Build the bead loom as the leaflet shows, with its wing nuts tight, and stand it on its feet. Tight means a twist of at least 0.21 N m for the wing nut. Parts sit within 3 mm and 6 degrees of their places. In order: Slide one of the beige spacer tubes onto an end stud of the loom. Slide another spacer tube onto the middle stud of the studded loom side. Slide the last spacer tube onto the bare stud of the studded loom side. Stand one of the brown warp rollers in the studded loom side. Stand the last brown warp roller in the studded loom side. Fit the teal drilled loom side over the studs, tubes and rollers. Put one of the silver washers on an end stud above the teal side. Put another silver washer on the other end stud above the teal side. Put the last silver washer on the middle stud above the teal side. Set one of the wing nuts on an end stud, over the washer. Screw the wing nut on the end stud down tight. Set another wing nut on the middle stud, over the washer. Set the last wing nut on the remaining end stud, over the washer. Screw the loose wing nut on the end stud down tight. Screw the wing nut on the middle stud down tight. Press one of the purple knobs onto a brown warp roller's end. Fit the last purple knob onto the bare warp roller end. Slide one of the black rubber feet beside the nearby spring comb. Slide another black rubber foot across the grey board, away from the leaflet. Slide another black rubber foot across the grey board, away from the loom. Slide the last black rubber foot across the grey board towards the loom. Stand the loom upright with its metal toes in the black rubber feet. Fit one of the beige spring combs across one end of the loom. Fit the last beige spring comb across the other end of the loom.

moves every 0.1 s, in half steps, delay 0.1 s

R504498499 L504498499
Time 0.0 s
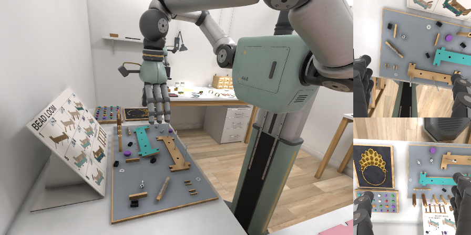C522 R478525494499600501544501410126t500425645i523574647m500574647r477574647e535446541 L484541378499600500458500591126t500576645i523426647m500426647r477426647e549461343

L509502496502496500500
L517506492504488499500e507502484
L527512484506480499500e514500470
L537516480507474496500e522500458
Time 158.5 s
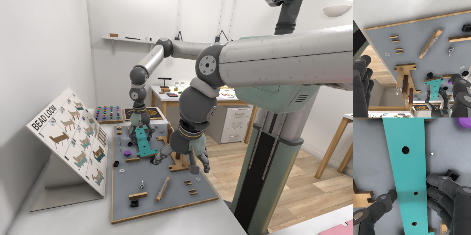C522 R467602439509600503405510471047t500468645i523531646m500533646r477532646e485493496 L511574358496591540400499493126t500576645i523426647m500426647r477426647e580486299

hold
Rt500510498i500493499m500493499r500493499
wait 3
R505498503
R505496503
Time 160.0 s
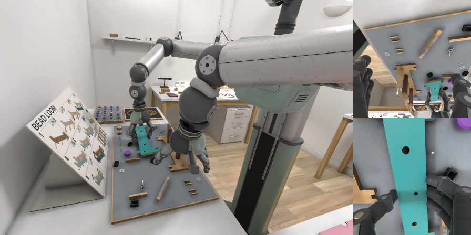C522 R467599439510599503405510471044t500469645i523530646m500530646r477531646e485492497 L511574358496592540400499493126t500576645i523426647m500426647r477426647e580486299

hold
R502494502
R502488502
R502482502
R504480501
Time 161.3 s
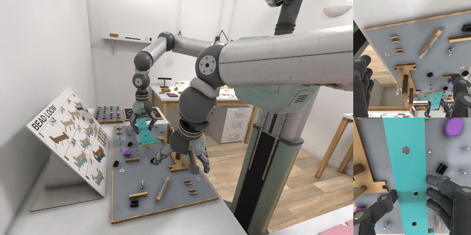C522 R469586438505600502405505470044t500469645i523530646m500530646r477531646e487484503 L511574358496591540400499493126t500576645i523426647m500426647r477426647e580486299

R513464495498500509500
R515464495497500507500
R513462495497500507500
R512466497498500509500
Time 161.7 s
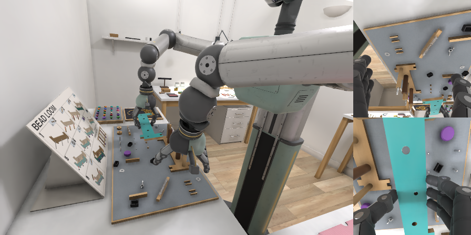C522 R471578437499600500405499470044t500469645i523530646m500530646r477531646e489481506 L511574358496591540400499493126t500576645i523426647m500426647r477426647e580486299

R512468497498500509500
R510472498497500507500e505482503
R508478498
R506484499498500502500
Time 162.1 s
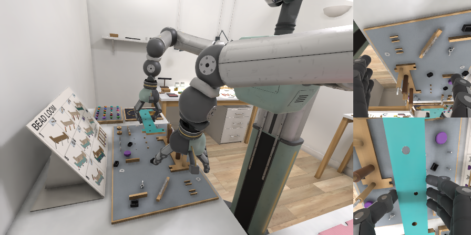C522 R473572437493600498405493470044t500469645i523530646m500530646r477531646e490477507 L511574358496591540400499493126t500576645i523426647m500426647r477426647e580486299

hold
hold
hold
R504496499500496500500
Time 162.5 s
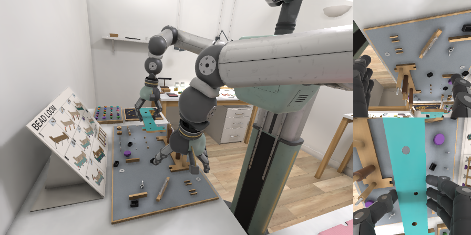C522 R473571437493600497405492470044t500469645i523530646m500530646r477531646e490477508 L511574358496591540400499493126t500576645i523426647m500426647r477426647e580486299

R506496499500492500500
R506498499500488500500
R506498499500484500500
R506498499500480500500
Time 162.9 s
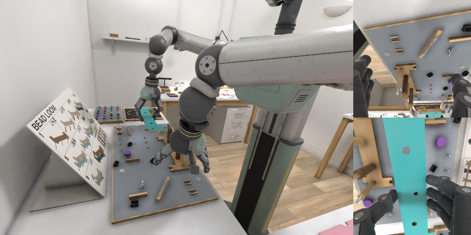C522 R474571436493600497408492462044t500469645i523530646m500530646r477531646e490477508 L511574358496591540400499493126t500576645i523426647m500426647r477426647e580486299

R506496499500476500500
R506496499500474500500
R506496499500474500500
R506498499500472500500
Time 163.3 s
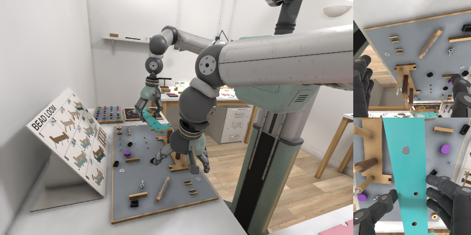C522 R475571436494600496415492448044t500469645i523530646m500530646r477531646e490477509 L511574358496592540400499493126t500576645i523426647m500426647r477426647e580486299

R506498499500472500500
R508498500500472500500
R508498500500472500500e502494500
R508498498500472500500e502492498
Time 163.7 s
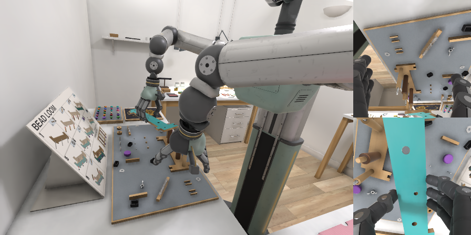C522 R476571436495600494430492429044t500469645i523530646m500530646r477531646e491476509 L511574358496592540400499493126t500576645i523426647m500426647r477426647e580486299

R510498498500472500500
R508496498498472500500
R508496498498472500500
R508496498500472500500
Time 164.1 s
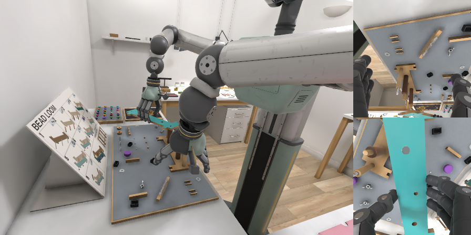C522 R477570435496600493447492416044t500469645i523530646m500530646r477531646e491476510 L511574358496592540400499493126t500576645i523426647m500426647r477426647e580486299

R510498498500472500500
R510498498500472500500
R512498497500472500500
R511498495500472500500
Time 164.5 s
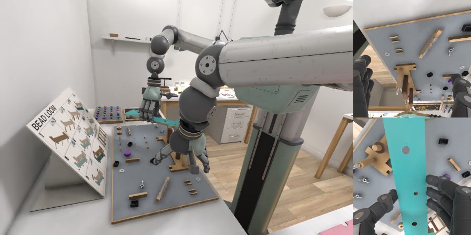C522 R479570435498600492466492406044t500469645i523530646m500530646r477531646e491476510 L511574358496591540400499493126t500576645i523426647m500426647r477426647e580486299

R511498495500472500500e498492492
R512498497500472500500
R512498497500472500500
R512500497500472500500
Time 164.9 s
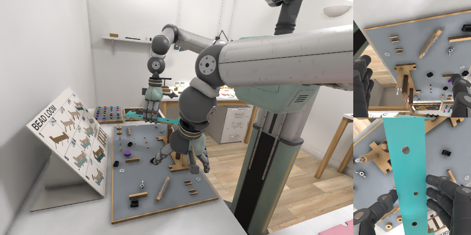C522 R481570434500600492487492401044t500469645i523530646m500530646r477531646e491475509 L511574358496591540400499493126t500576645i523426647m500426647r477426647e580486299

R512498497500472500500
R512498497500472500500
R511498495500472500500
R512498497500472500500
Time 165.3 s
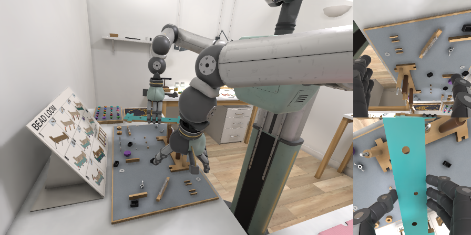C522 R483571434501600492508492401044t500469645i523530646m500530646r477531646e491475508 L511574358496592540400499493126t500576645i523426647m500426647r477426647e580486299

R512498497500472500500
R512498497500472500500e500492490
R512498497500472500500m500495500r500495500e500490490
R513496495498472500500e498494490
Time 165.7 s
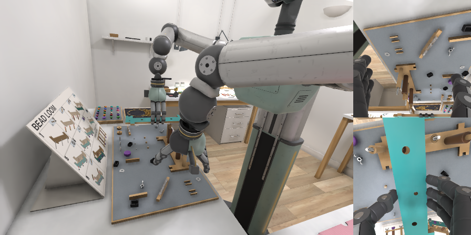C522 R485571433503600492529492405044t500469645i523530646m500530646r477531646e491473507 L511574358496592540400499493126t500576645i523426647m500426647r477426647e580487299

R513498495498474500500
R510498498500484502500
hold
hold
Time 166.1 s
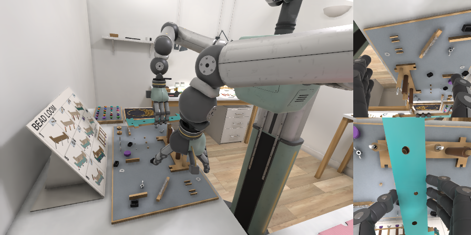C522 R486570432503600492541492409044t500469645i523530646m500530647r477531647e491473506 L511574358496591540400499493126t500576645i523426647m500426647r477426647e580486299

hold
R506498499500488500500
R512498497500476500500
R513498495500472500500
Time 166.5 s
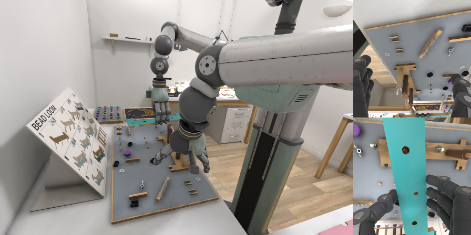C522 R487570432504600493546492412044t500469645i523530646m500530647r477531647e491473506 L511574358496592540400499493126t500576645i523426647m500426647r477426647e580486299

R513498495500470500500
R515498495500470500500
R516498497500472500500
R516498497500472500500
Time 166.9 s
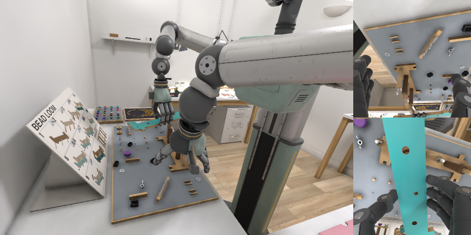C522 R490570431506600494566492426044t500469645i523530646m500530647r477531647e490472504 L511574358496591540400499493126t500576645i523426647m500426647r477426647e580486299

R513498495500472500500e499492486
R515498495500472500500e499490484
R515498495500472500500e499494484
R515498495500472500500e499496486
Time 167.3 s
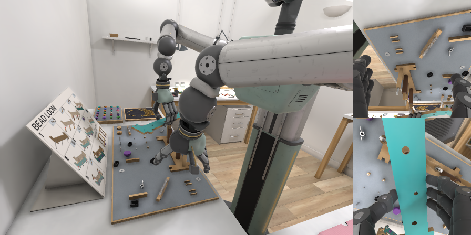C522 R492570430507600495581492442044t500469645i523530646m500530647r477531647e490470501 L511574358496592540400499493126t500576645i523426647m500426647r477426647e580486299

R515498495500472500500e499496486
R515496495500472500500e497494484
R517498494500472500500e497494484
R517498494500472500500e497494484
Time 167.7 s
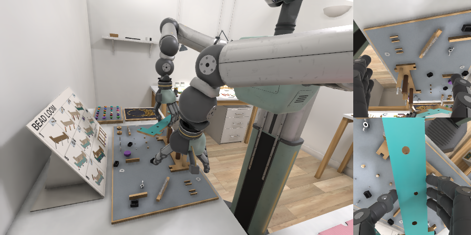C522 R495570428508600497591492460044t500469645i523530646m500530647r477531647e490469498 L511574358496591540400499493126t500576645i523426647m500426647r477426647e580486299

R518498496500472500500e499496486
R518498496500472500500e499494486
R518498496500472500500e499496484
R515496495500472500500e499494484
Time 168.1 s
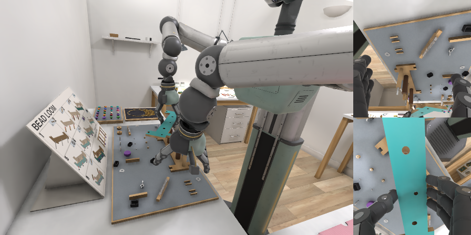C522 R498570427508600498598492481044t500469645i523530646m500530647r477531647e490468495 L511574358496591540400499493126t500576645i523426647m500426647r477426647e580486299

R516498497500472500500e499496484
R516498497500472500500e499494484
R515498495500472500500e499494484
R515498495500472500500e499496484
